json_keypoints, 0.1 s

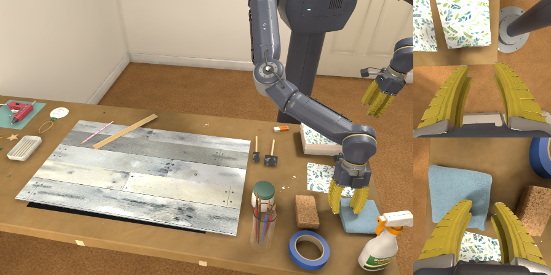R 765 -127 765, 25 -4 -97, -16 -99 0, 43. L 433 98 896, -9 -19 -98, -97 23 5, 50. Camera 1334 -637 1607, -76 10 -65, 14 99 -1
{"right": {"points": [734.4, -122.5, 881.1, 770.1, -96.4, 765.3, 759.9, -158.4, 765.2]}, "left": {"points": [444.1, 121.6, 1013.2, 398.9, 106.4, 897.7, 466.8, 90.0, 894.4]}}

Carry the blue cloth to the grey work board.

{"right": {"points": [734.4, -122.3, 880.9, 766.9, -116.0, 765.0, 763.1, -138.7, 765.0]}, "left": {"points": [444.2, 121.6, 1013.2, 399.5, 106.3, 897.6, 466.3, 90.2, 894.4]}}
